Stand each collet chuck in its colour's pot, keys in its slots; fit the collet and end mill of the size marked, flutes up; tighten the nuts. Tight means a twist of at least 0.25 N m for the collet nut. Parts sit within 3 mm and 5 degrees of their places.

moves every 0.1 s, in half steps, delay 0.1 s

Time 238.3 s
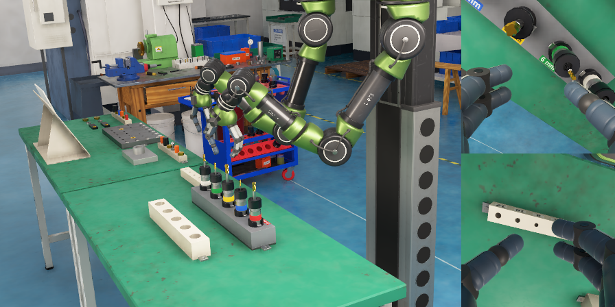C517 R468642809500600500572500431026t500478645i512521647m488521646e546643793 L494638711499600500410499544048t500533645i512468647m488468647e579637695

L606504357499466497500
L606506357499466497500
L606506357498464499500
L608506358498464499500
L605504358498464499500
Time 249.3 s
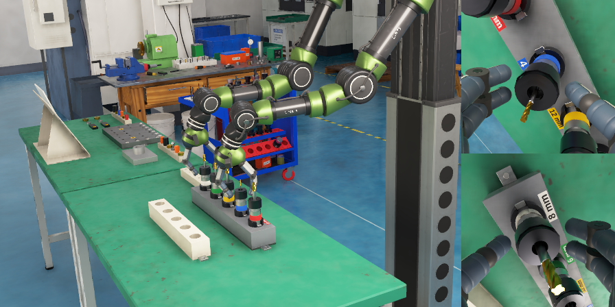C517 R470660743520598503597479512047t500467646i512531647m488532646e554591782 L500660683520598496403520516046t500532645i512469647m488470647e590586695

Rt500505500i500495500m500496500 Lt500495500i500505500m500506500
Rt500505500i500495500m500495500 Lt500495500i500505500m500506500
Rt500505500i500495500m500496500 Lt500495500i500505500m500506500
Rt500501500i500495500m500496500 Lt500499500i500501500m500502499
R502498501500508500500i500499500m500496500 L503498499500508500500t500495499i500503499m500505498
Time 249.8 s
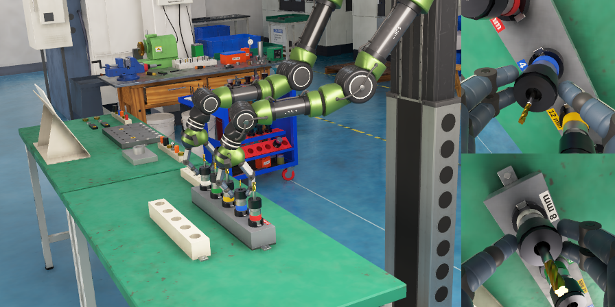C517 R470660743520598503597479512035t500473646i512525647m488526646e554591782 L499660683520598496403520516035t500527646i512474647m488475648e590585695

R503498502500548500500m500496501 L503498502501548498500t500490497i500507498m500509497
R504498505500594500500t500505499i500497499m500499500 L505498503501596498500t500487496i500510497m500511497
R504498505500630500500t500510497i500493498m500495498 L505498503500632500500t500487496
R504500505500648500500t500512497i500492498m500495498 L505498503500648500500t500487496i500509498m500511497
R506498506502654501500 L507498504502656501500
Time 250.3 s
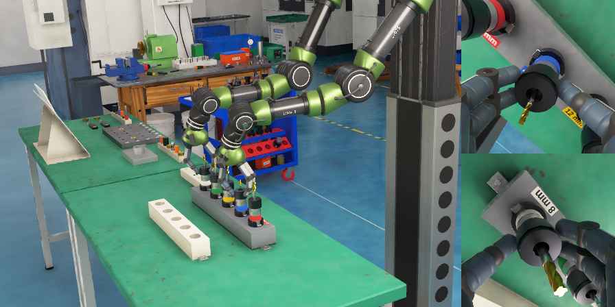C517 R470660744520598492591478465034t500473645i512524647m488524647e552590780 L500660683517598486424522561032t500526645i512476646m488477647e588584694

R507498504502658501500t500511497i500492498m500494498 L508498503502658501500
R508498503502658501500t500512497i500491498m500493498 L509496501503658499500
R508498503502658501500t500513496i500490497m500492497 L509496501503658499500
R508498503501658498500t500514496m500491497 L508496498501658498500
R507498500501658498500i500490497 L508498498501658498500
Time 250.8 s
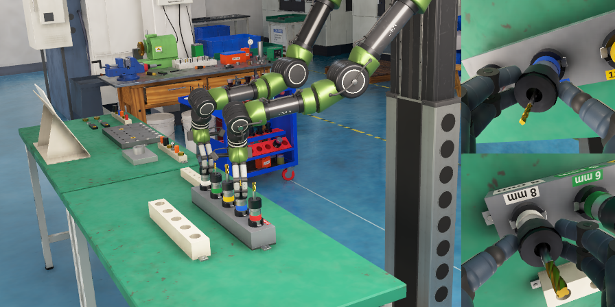C517 R471660744502598478511478403032t500474645i512523647m488524646e548587778 L500660683495598479517522596032t500526645i512476646m488477647e582579692

R507496500501656498500 L508498495501658498500
R508496498501656498500 L508496495499658497500
R507496497501656498500 L506496494499658497500
R507496497499658497500t500512497m500492498 L506496494498658496500
R505496496499658497500t500513496m500491497 L504496493498658496500
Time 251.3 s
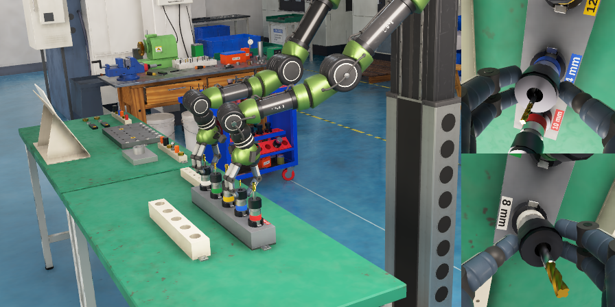C517 R471660744482598488420478445032t500475645i512523647m488524646e544585778 L500660683479598494593522529032t500526645i512477646m488477647e577575693

R504496498499658497500 L504496493497658498500
R502496497498658499500 L503496492498658499500
R502496497498658499500 L501498494497658501500
R502496497498658499500 L499496494497658501500
R501496498498658499500 L499496494497658501500
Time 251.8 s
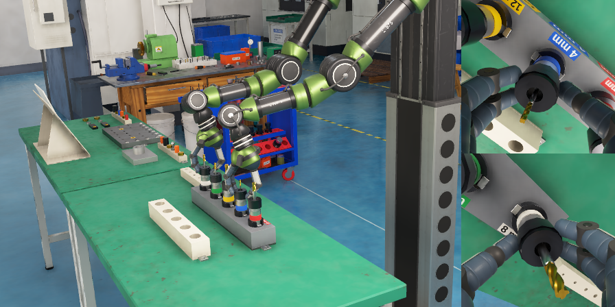C517 R471660743481598510414478545032t500475645i512523647m488524646e545586780 L500660682485598516569522431032t500526645i512477646m488477647e580578696

R499496497497658501500 L498496496497658501500
R498496499497658501500 L498498496496658502500
R498496499499658502500 L498496499496658502500
R499496502499658502500 L500498500498658503500
R499498502499658502500 L499496502499658502500
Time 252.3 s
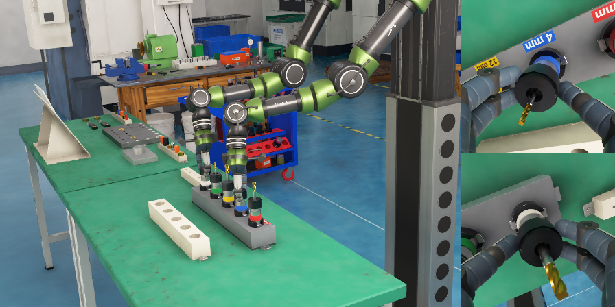C517 R471660743501598521500479598032t500475645i512523647m488524646e550590783 L500660682507598521471522407032t500526645i512477646m488477647e586583697

R499498502500650504500 L497496501499650502500
R499498502500610504500 L498496499498610503500
hold
L501496498
hold
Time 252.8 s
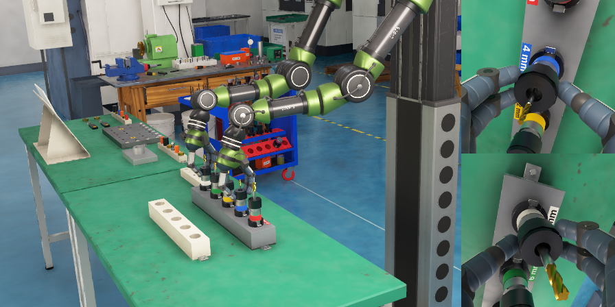C517 R470660743515598514570480569032t500475645i512523647m488524646e553591783 L499660683519598509413521455032t500525645i512476647m488477647e589585696

hold
hold
R502496501t500509498i500492498m500493498 L503496499t500491498i500507498m500508498
R504494500502492501500t500503499i500497499m500498499 L503494499500492500500t500497499i500503499m500503499
R504494500502452501500t500499500i500501500m500501500 L506494499500452500500t500501500i500499500m500499500
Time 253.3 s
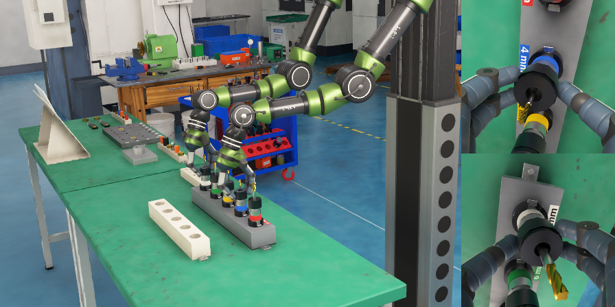C517 R470660743515598514571480568033t500474645i512523647m488524646e553591783 L499660682518598509413520456032t500525645i512476647m488476647e589585696

R507494500502404501500t500498500i500502500m500502500 L507494497500406500500t500502500i500498500m500498500
R507496500502368501500t500497500i500504500m500504500 L508496495500370500500t500503500i500497500m500497500
R508498498500352500500m500504500 L508498495500352500500t500503500i500496500m500497500
R508498498500346500500t500498500i500503500 L508500495500344500500t500503500i500497500
R506498499498344499500t500499500 L507498497497342501500
